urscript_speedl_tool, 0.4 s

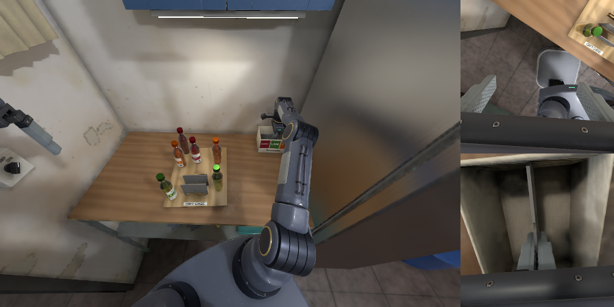R 267 632 698, 0 100 0, 3 0 100, 2. L -425 232 198, 0 100 0, 91 0 42, 110. Base. Head -25 48. Camera 706, 0 75 67, 100 0 0

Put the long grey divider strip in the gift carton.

speedl(in_tool([0.000, 0.000, 0.000, 0.00, 0.00, 0.00]), a=5) # right
rq_move(199) # right
speedl(in_tool([0.000, 0.001, 0.000, 0.00, 0.00, 0.00]), a=5) # left
rq_move(0) # left
set_base([0.000, 0.000, 0.000])
set_head([0.00, 0.00])
